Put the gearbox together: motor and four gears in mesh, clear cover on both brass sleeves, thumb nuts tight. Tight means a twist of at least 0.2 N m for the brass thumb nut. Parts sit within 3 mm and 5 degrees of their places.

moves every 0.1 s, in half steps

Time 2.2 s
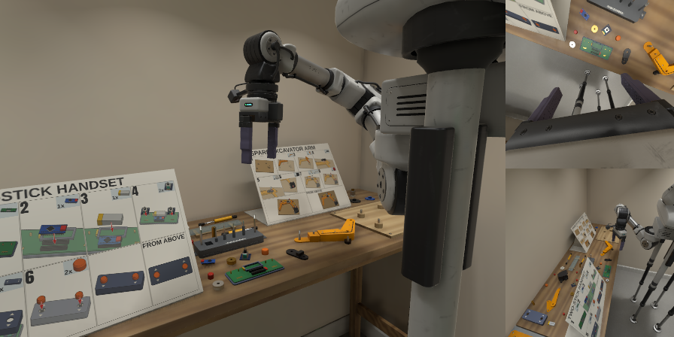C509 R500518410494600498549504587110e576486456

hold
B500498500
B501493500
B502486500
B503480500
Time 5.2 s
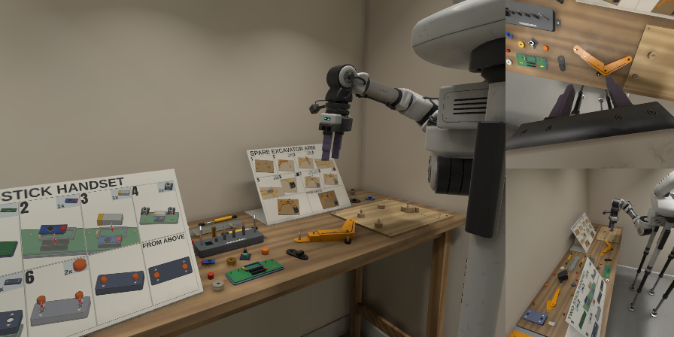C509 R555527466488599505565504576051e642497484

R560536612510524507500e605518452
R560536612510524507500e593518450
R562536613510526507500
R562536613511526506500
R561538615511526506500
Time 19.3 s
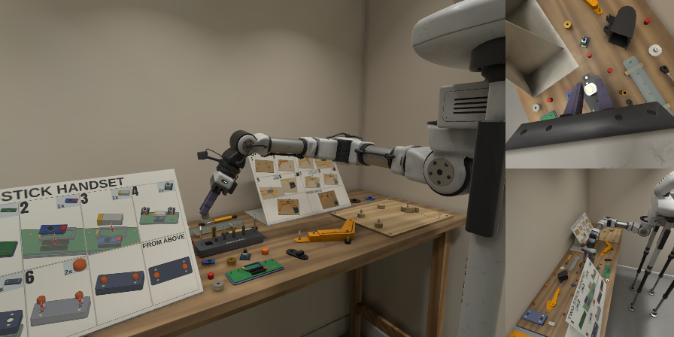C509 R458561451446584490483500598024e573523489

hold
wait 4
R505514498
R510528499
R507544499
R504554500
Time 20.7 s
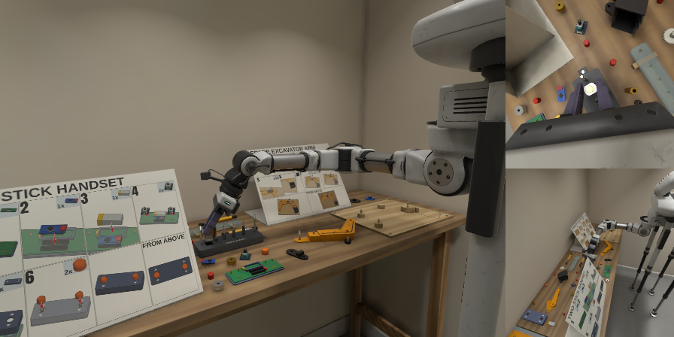C509 R459576450446584490483500598024e575530489

R500506500
hold
hold
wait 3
R500502500
R502506501
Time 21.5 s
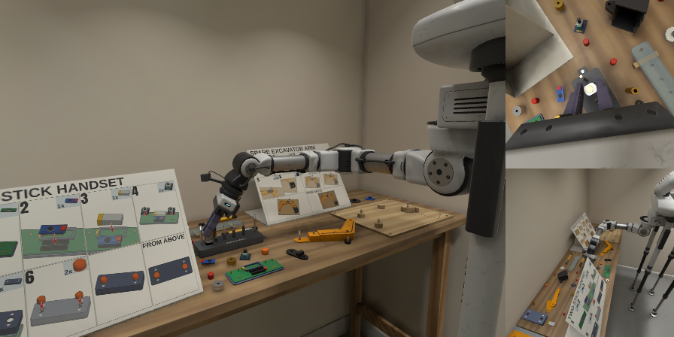C509 R459577450446584490483500598024e575531489

R502510501
R500512500
R500514500
R500516500
R500510500
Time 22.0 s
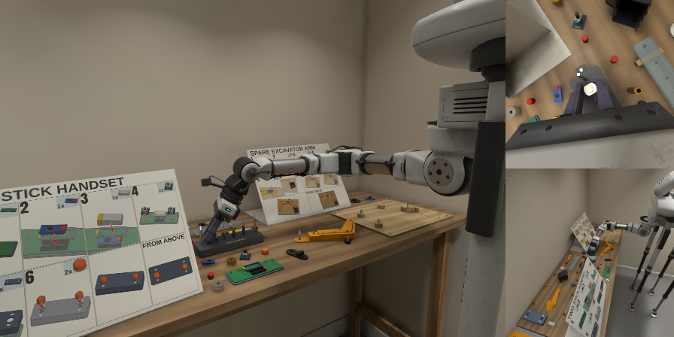C509 R459581450446584490483500598024e575533489

hold
hold
hold
R500506500
R500510500
R502512501
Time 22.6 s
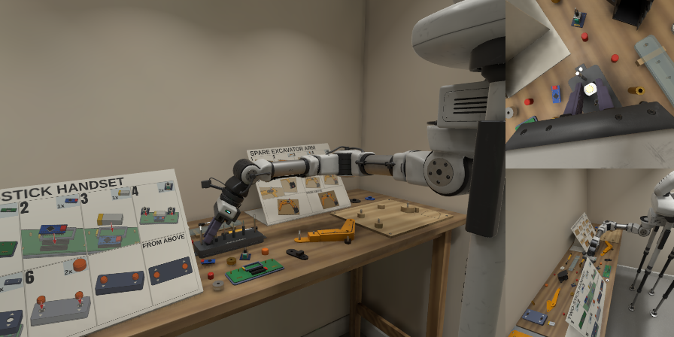C509 R459582450446584490483500598024e575533489

R502512501
hold
R502508501501502498500
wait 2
R502508501501500498510
R502508501501500498506
hold
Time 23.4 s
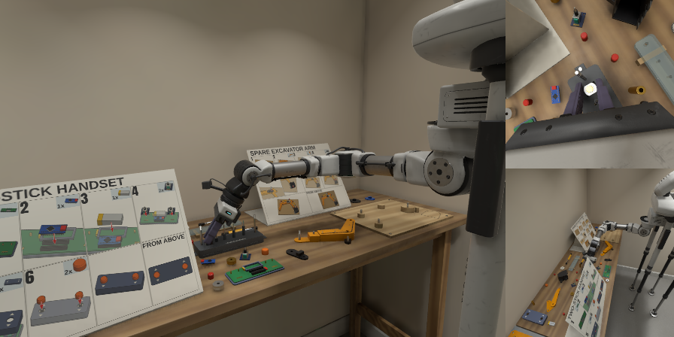C509 R459583450446583491483500599024e575534489

hold
hold
hold
R500498500
R500484500
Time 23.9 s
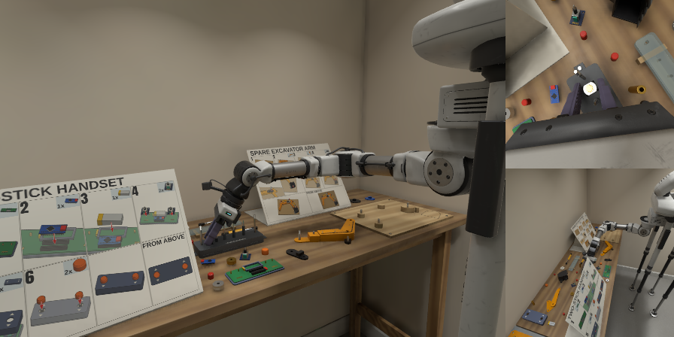C509 R460583450446584491483500599030e575534489

R498462499
R498438499
R500426500
R496430507500510500500
R490442519499520497500
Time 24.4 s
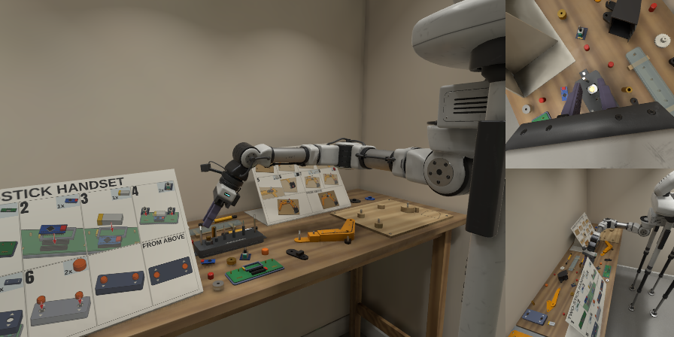C509 R459568451446584493486500599030e575526489

R472456548499528497500
R456470576499532497500
R443482597501532498500
R437492604501530498500
R435504608500532500500
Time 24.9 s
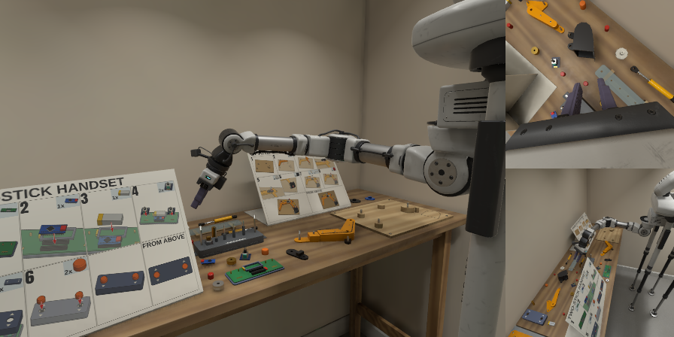C509 R447561472448585507513500599030e566520485

R437518607500534500500
R446540596499538497500
R458558577499540497500
R472562551501534498500
R487556527503526499500
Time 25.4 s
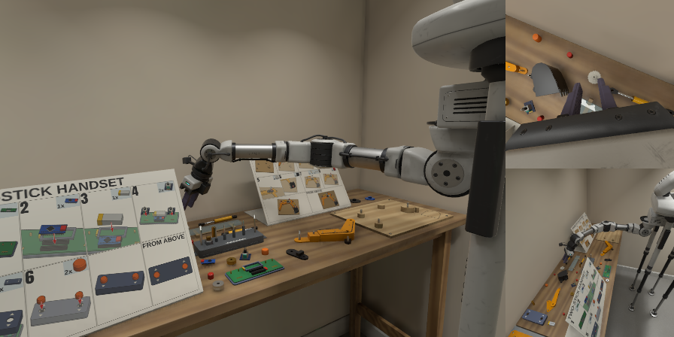C509 R435571494455587522545501589030e551523476

R496542512502518501500
R500528504500510500500
R499516502500504500500
R500510500
hold
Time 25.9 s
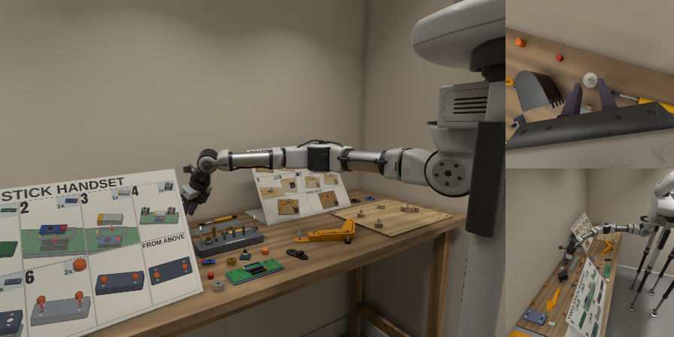C509 R434578495457587526553500585030e550526474

hold
hold
R491516504500500500495
R484530509
R480538507
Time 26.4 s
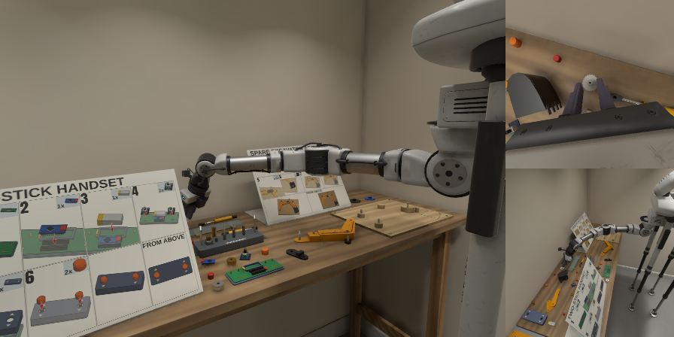C509 R432583497457587526553500585025e548528473

R482536508
R488530505
R493520505
R498512504
R500508500
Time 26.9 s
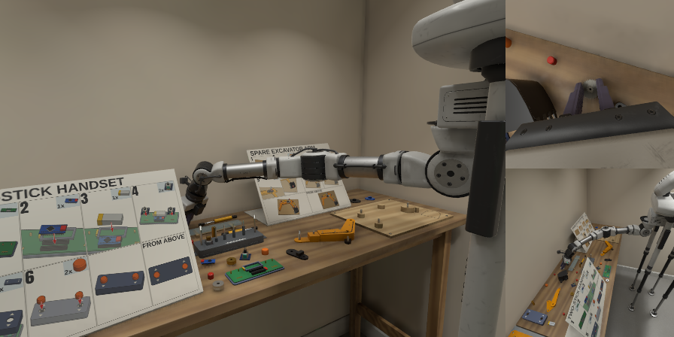C509 R430589498457587526552500585025e544531469

hold
R500504500
hold
hold
R500504500500500500475
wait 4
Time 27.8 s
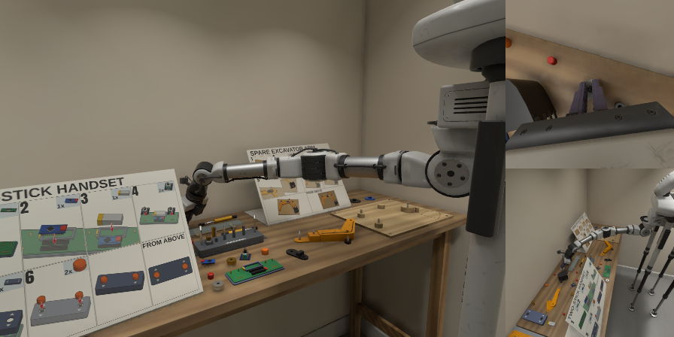C509 R430589498457586527552500585011e544532469

hold
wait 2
R500494500
R500476500
R502446496500494500500
R507420490500486500500
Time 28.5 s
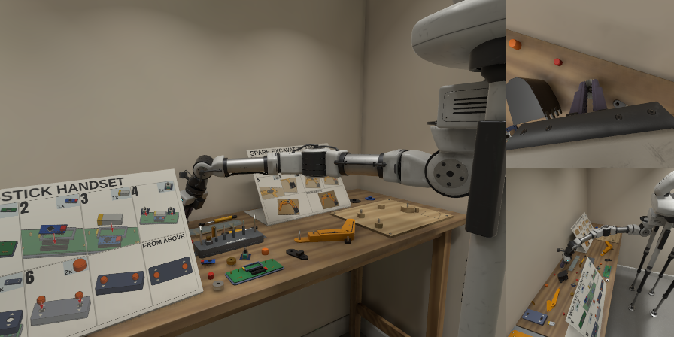C509 R430581497456586525550500587010e545529470

R519406474500480500500
R535402453498474499500
R552416433498472499500
R568442416500472500500
R577470403501476498500e571492545
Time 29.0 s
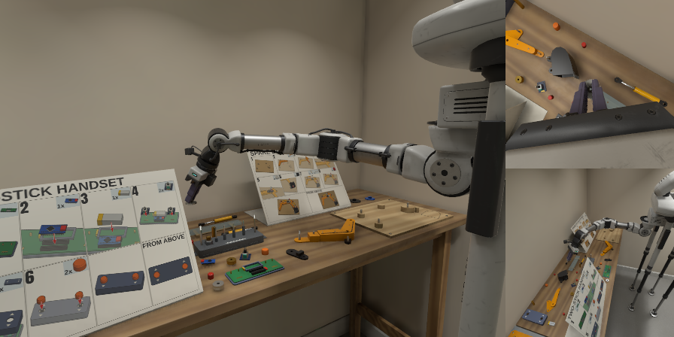C509 R443560481451586515529500596010e559518481

R581490401499478497500e566498538
R578506401498480499500e555500529
R575516407498482499500e550506525
R563524421499482497500
R548532442499480497500
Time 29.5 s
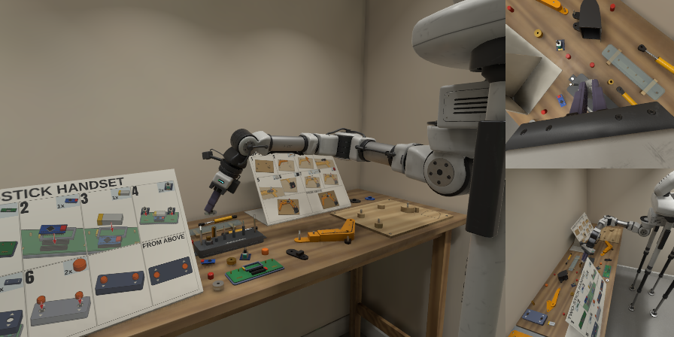C509 R461562459450586507513499599010e574519489

R529534463498484499500
R514528483498488499500
R504518493
R500512496
R499508497500498500500
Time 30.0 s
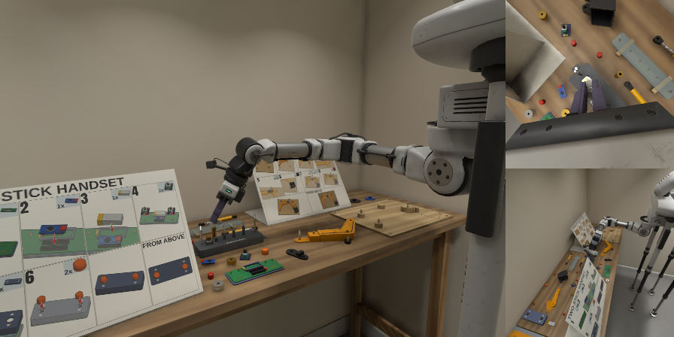C509 R465568453450587502504500600010e576522490

hold
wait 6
R500502500
R500506500
R500510500
R500512500
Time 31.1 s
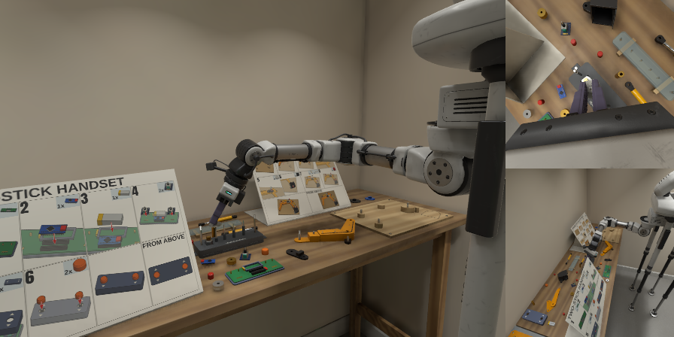C509 R464570453450587501503500600010e576523490

R500514500
R500514500
R500510500
hold
hold
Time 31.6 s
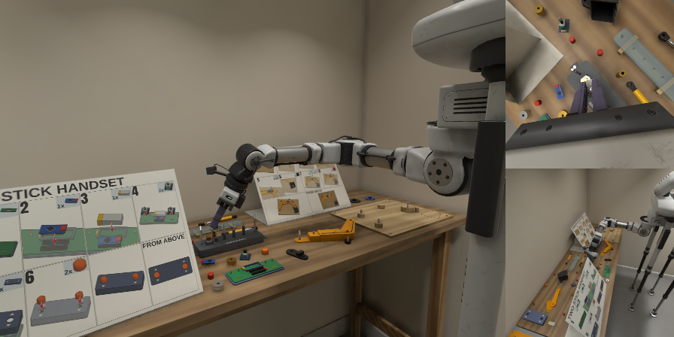C509 R465573453450587501503500600010e576525490

hold
R500512500
R502524501
R502530501
R502528501
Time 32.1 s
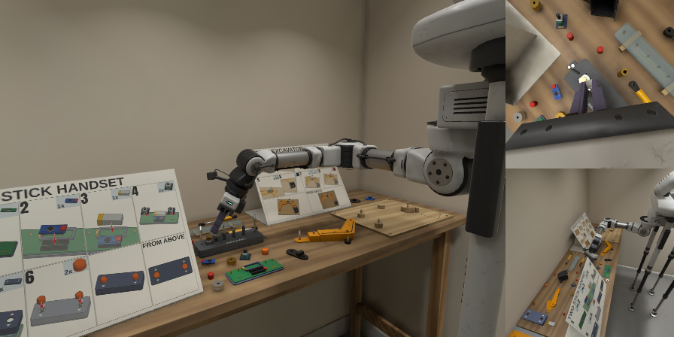C509 R465577453450587501503500600010e576527490

R502522501
R501516503
hold
hold
R502506501501500498517
hold
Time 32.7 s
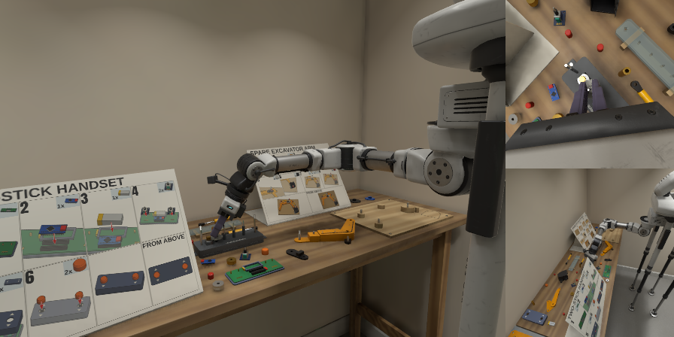C509 R465579453450586501503500600010e577528490

hold
hold
R498502499
R498484499
R498462499
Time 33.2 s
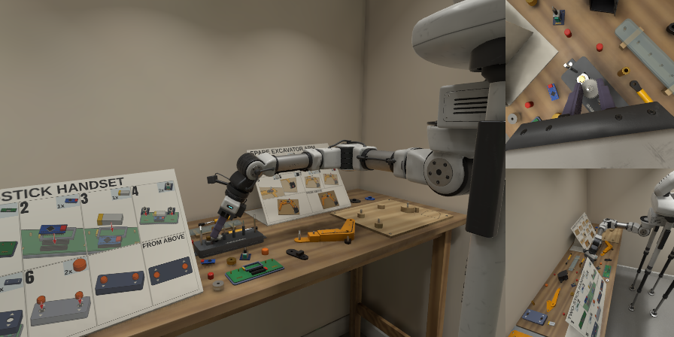C509 R465579454450587502503500600027e577528490

R500440500500502500500
R505432503500506500500
R523440517500516500500
R546456536500526500500
R576470557500530500500
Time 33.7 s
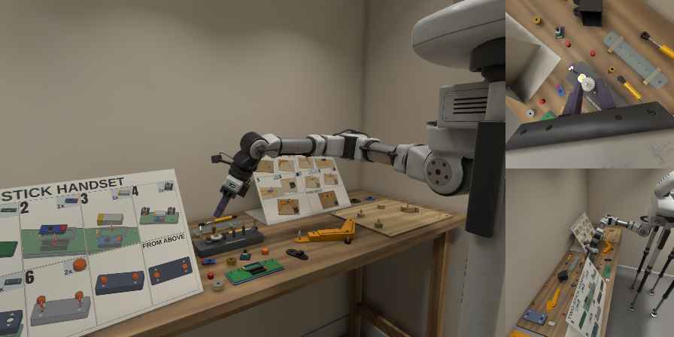C509 R470563457451587507514500599027e581519491

R598482571500528500500
R608492579500526500500
R609498580500526500500
R611500581498528499500
R613500581498528499500
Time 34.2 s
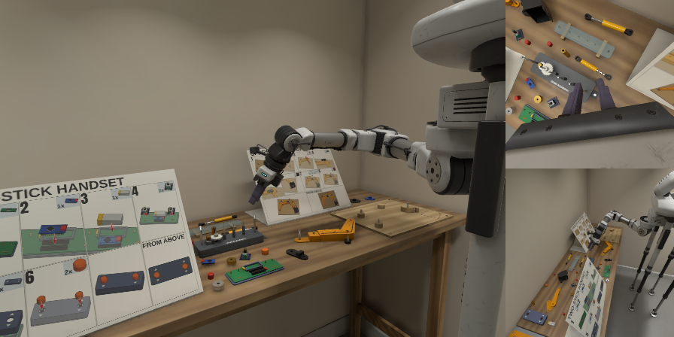C509 R498561478453586519539500592027e610517495

R613502581501530498500
R613502581501530498500
R613500581501530498500
R613500581500530500500
R612502579500530500500
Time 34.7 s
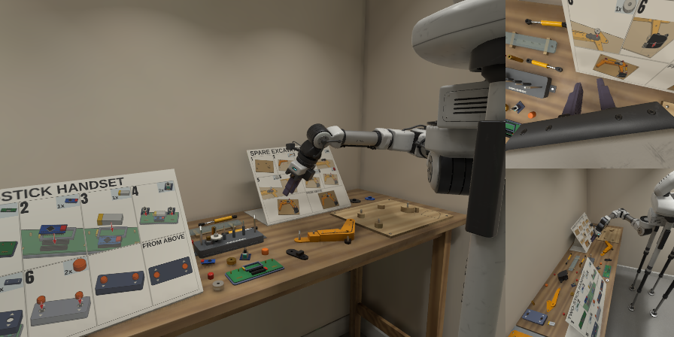C509 R528561499460586531563500578027e641518489

R612502579498530499500
R612500579499530497500
R614500580501530498500
R614500580500530500500
R612500579500530500500
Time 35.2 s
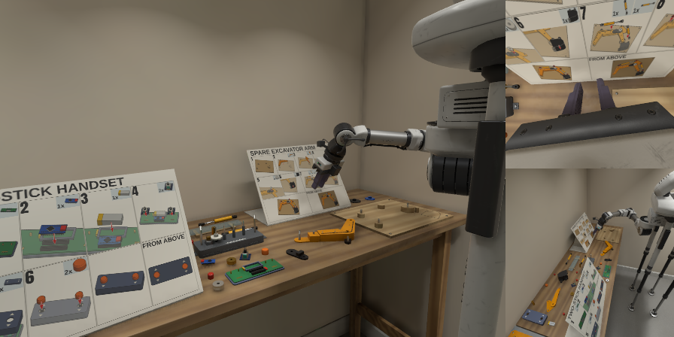C509 R556561518470587540580500560027e664520477

R612500579501530498500
R612500579501530498500
R615500578500530500500
R615500578500530500500
R613500577500530500500
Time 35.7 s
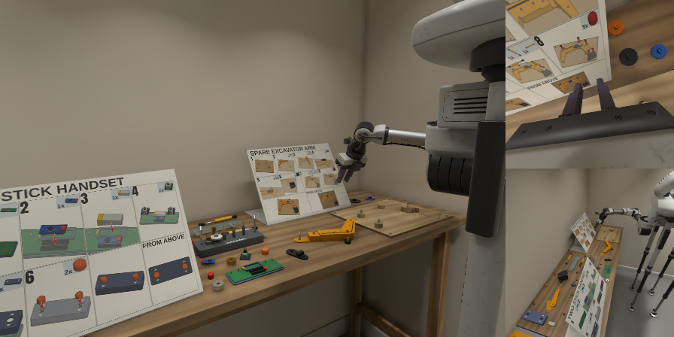C509 R590561542483587547594501533027e675521466

R613500577501530498500
R613504577501530498500
R611512576500530500500
R603532570500532500500
R592550561503534499500e497528505
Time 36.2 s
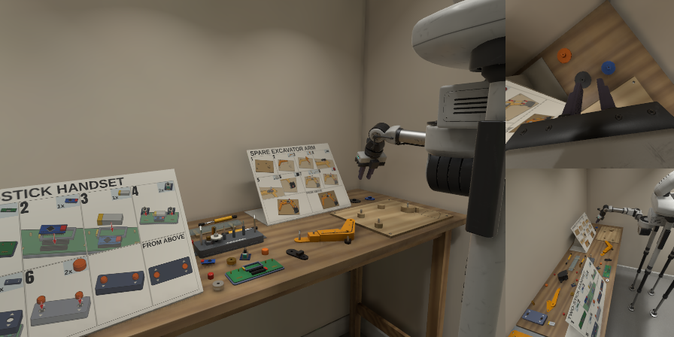C509 R617563560496587549600501508027e678523463

R563560543503532499500
R535560523500526500500
R513546509501518498500
R504530502501510498500
R500518500
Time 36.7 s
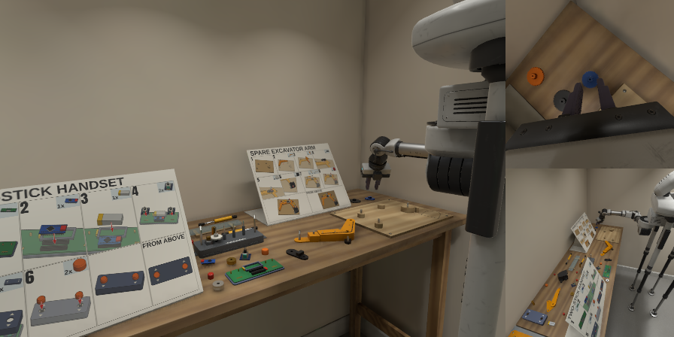C509 R629577568508587549599500485027e676529465

R500510500500502500500
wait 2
R500500500
hold
R501502503
R501514512
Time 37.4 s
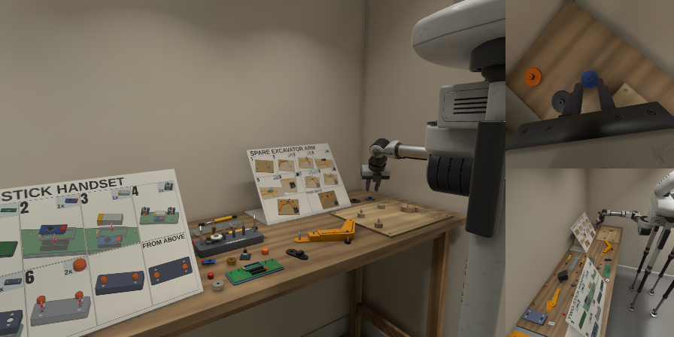C509 R629579568508587549599500484027e676530465

R501528519
R499536522
R500538521
R501530514
R502520508
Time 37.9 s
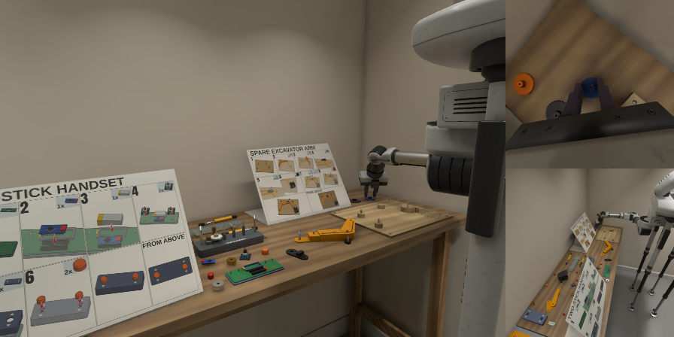C509 R630587573508587549599500484027e673534468

R501512503
R500508500
hold
hold
R498506499500500500473
hold
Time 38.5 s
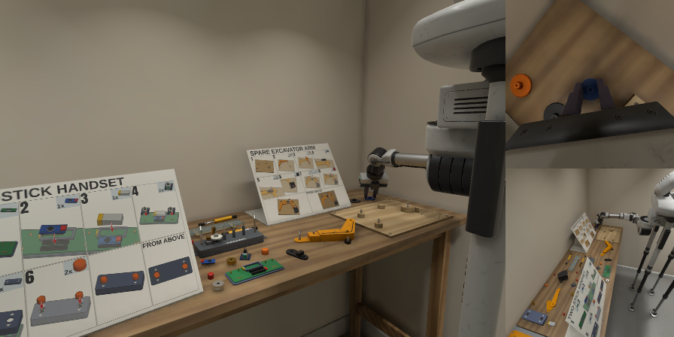C509 R630589573508586550599500484027e673535468

hold
hold
hold
hold
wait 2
R500496500
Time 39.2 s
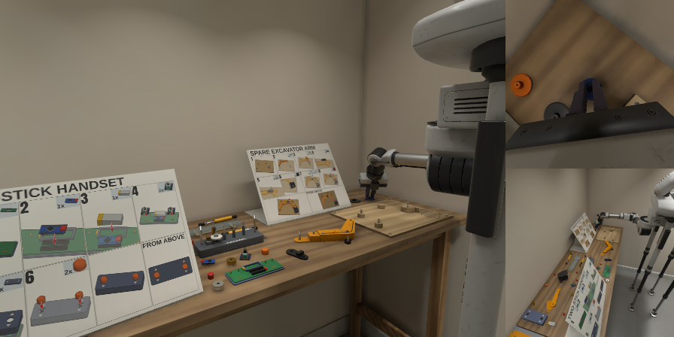C509 R630589573508586550599500484012e673535468

R500478500
R496448498500492500500
R490422493500484500500
R475406484499476502500
R451402469499470502500
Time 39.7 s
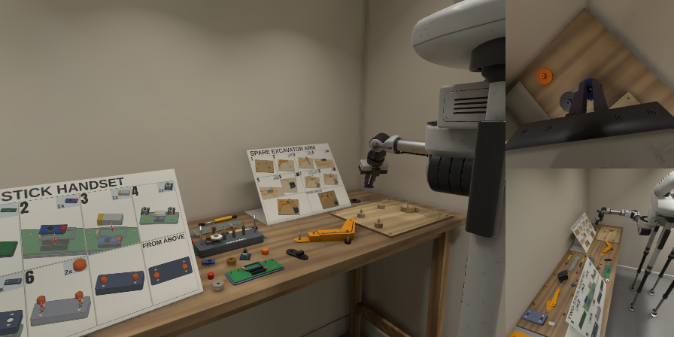C509 R626571571501587550600500497012e675528467

R429416450500466500500
R410442435500466500500
R400468428498470499500
R397488426498472499500
R393498424500474500500
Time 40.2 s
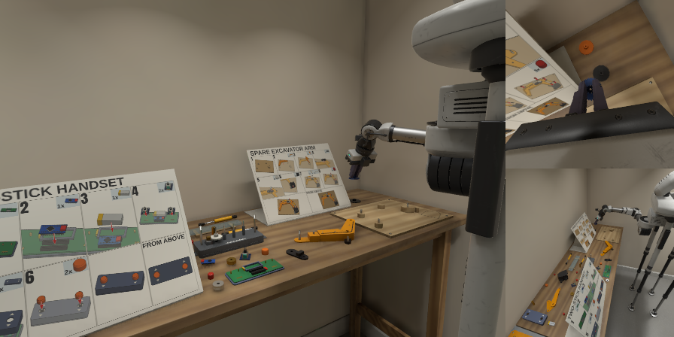C509 R601559553488587549597499525012e676521465

R393502424499474502500
R393502424499474502500
R393502424499474502500
R394500422500474500500
R394500422498476499500
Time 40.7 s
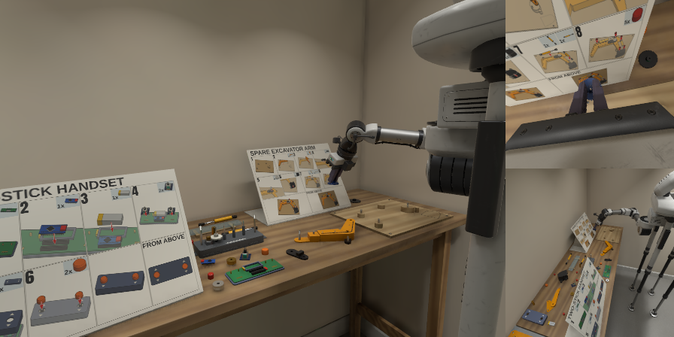C509 R572559532476586544588500548012e670520471

R394500422498476499500
R394502422500474500500
R394502422499474502500
R394500422499474502500
R394500422500474500500e426500544
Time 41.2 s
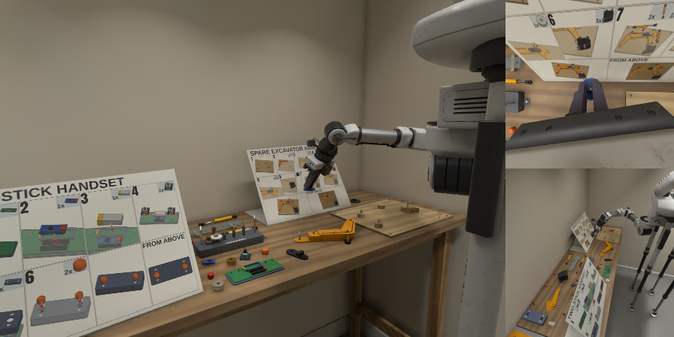C509 R543560511467587537575500567012e655518483

R396500423500474500500
R396500423499474502500
R396500423499474502500
R394500422500474500500
R395500421500474500500
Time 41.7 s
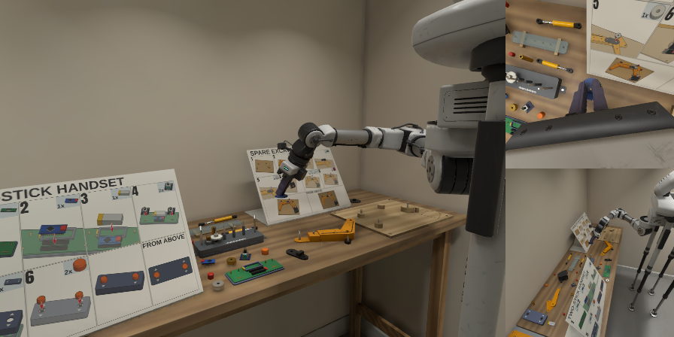C509 R515560491459587528556500583012e630517493

R397498422500476500500
R397498422499476502500
R397500422499476502500
R396502423499476502500
R399506425502478501500
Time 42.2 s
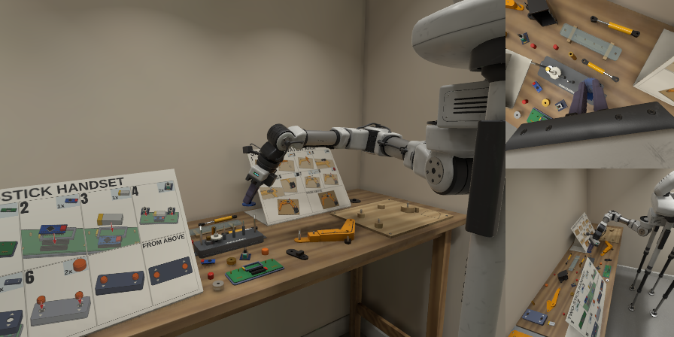C509 R487560470454587518537500593012e600515495

R405514428502478501500
R421522439499478502500
R444528456499478502500
R466528475499482502500
R483524489500488500500
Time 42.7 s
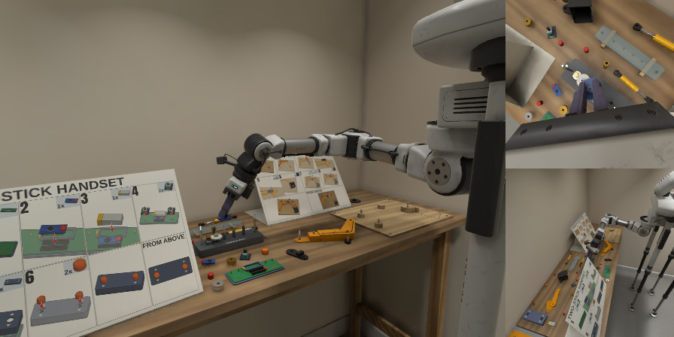C509 R471566457451587509519500598012e581519491

R494516494500492500500
R500512500
R502506501
hold
R500500500
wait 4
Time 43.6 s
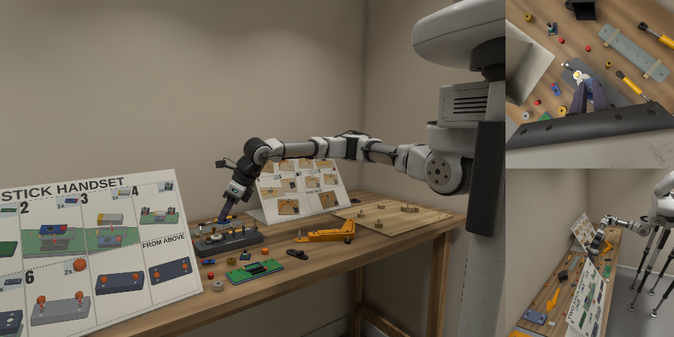C509 R470568457451587508517500599012e581520491

hold
R500504500
R499506497
R499510497
R500512500
R500514500
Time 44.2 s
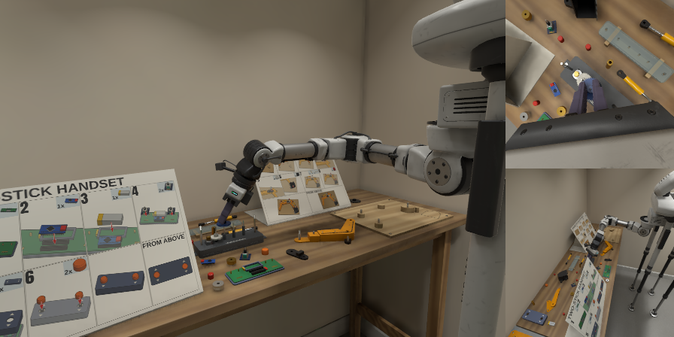C509 R470571457451587508517500599012e581521491

R500514500
R500512500
hold
hold
hold
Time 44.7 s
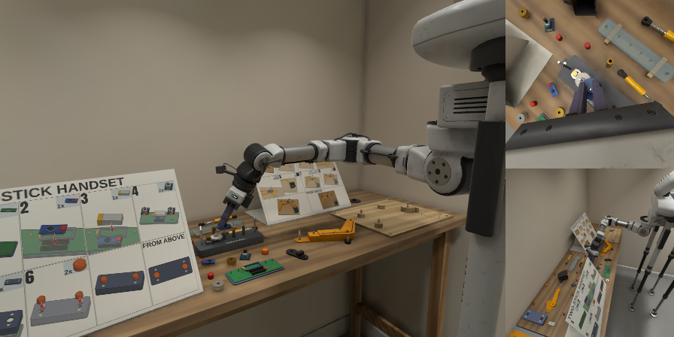C509 R470573457451587508517500599012e581522492

R500514500
R502528501
R502530501
R500522500
R500512500
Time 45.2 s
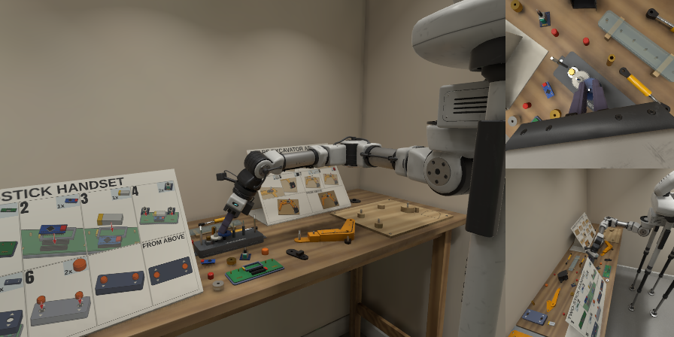C509 R471578457450586508517500599012e581525492

hold
hold
R500506500500500500515
hold
hold
hold
